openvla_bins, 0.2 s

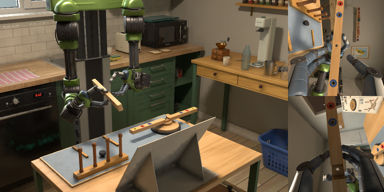R -184 -2 1720, 97 -16 -20, 23 89 40, 23, tips 0 -21 144, 12 20 146, -12 20 146. L -156 -46 1804, -61 47 -64, -27 -88 -39, 53, tips 0 36 145, 12 -35 147, -12 -34 146. Base. Camera 847, 0 -94 -34

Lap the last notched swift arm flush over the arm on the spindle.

128 128 128 128 128 128 17 128 128 128 128 128 128 128 128 128 126 129 127 127 127 128 107 128 128 128 128 129 128 128 128 128 128 128 128
